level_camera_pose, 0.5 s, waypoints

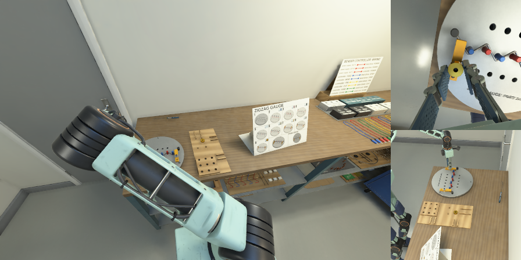R -341 630 423, 0 100 -1, 77 1 64, 29. Base. Camera 694, 0 69 72, 100 0 0
R415658356500600499577501564029 B500500500

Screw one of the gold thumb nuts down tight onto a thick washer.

R414655357499600502589500546039
